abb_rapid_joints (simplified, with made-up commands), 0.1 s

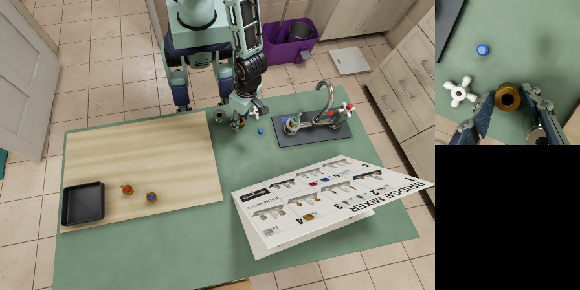R joints -4 32 10 124 -11 25 -19, 416 86 911, 0 1 -100, 67 -75 0, 51. Torso joints 430. Base. Camera 804 -84 1639, -39 8 -92, 20 98 1
MoveAbsJ [-4.0,31.7,9.6,123.8,-11.3,25.0,-19.4], v10, fine, tool0;
g_MoveTo 51.0;
Set_torso [429.7];
Set_base [0.0,0.0,0.0];

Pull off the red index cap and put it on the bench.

MoveAbsJ [-3.2,28.6,10.8,123.9,-10.4,28.0,-20.0], v150, fine, tool0;
